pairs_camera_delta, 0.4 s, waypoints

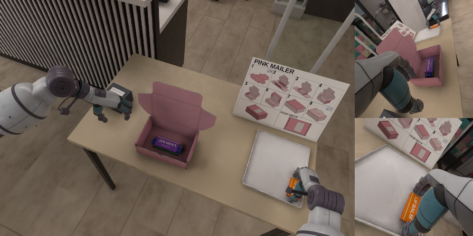R 496 291 990, -2 54 84, 46 -74 49, 94, tips 22 0 153, 30 114 155, 6 115 155. L -251 -3 951, 6 55 83, -98 18 -5, 66, tips 21 -15 153, 30 -101 154, 6 -101 155. Base. Camera 993, 3 -56 -83

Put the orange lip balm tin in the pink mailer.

R: position x=+0 y=+2 z=+1 rotation rx=+0.4 ry=+0.2 rz=-0.1 grip=-18 thumb thumb_x=+0 thumb_y=+10 thumb_z=+1 index index_x=+0 index_y=-8 index_z=+0 middle middle_x=+0 middle_y=-9 middle_z=+0 | L: position x=+1 y=+0 z=+0 grip=-1 thumb thumb_x=+0 thumb_y=+0 thumb_z=+0 index index_x=+0 index_y=+0 index_z=+0 middle middle_x=-1 middle_y=+0 middle_z=+0 | base forward=+0 left=+0 turn_left=+0.0
